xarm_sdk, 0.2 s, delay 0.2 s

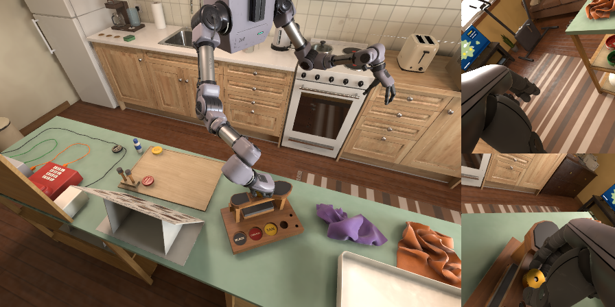R 555 -406 167, -1 0 -100, 42 91 0, 21, tips 15 28 124, 22 64 125, 5 64 125, -11 40 65, -27 38 59. L 592 425 256, 0 0 -100, -100 0 0, 96, tips 15 12 123, 26 -105 124, 5 -106 125, -16 -106 122, -40 -102 103. Base. Camera 848 -807 892, -52 45 -72, 66 75 -1
right.set_servo_cartesian([554.8, -405.8, 166.6, -179.9, -0.3, 155.0])
right.set_gripper_position(190)
right.move_thumb(15.0, 27.6, 124.2)
right.move_index(22.0, 64.1, 125.3)
right.move_middle(5.0, 63.8, 125.0)
right.move_ring(-11.3, 40.3, 65.5)
right.move_little(-27.1, 37.8, 59.0)
left.set_servo_cartesian([592.1, 424.6, 256.0, -180.0, -0.1, -90.0])
left.set_gripper_position(850)
left.move_thumb(15.0, 12.0, 123.1)
left.move_index(25.9, -105.4, 124.4)
left.move_middle(5.0, -106.2, 125.3)
left.move_ring(-16.1, -106.3, 121.7)
left.move_little(-39.7, -102.0, 103.2)
base.move(0.0, 0.0, 0.0)

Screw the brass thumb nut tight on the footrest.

right.set_servo_cartesian([554.7, -406.0, 166.4, -179.6, 0.0, 134.7])
right.set_gripper_position(30)
right.move_thumb(20.0, 66.6, 106.2)
right.move_index(19.9, 41.1, 117.2)
right.move_middle(5.0, 43.4, 115.6)
right.move_ring(-11.4, 40.4, 60.2)
right.move_little(-27.1, 37.8, 54.7)
left.set_servo_cartesian([592.1, 424.6, 256.1, -180.0, -0.1, -90.0])
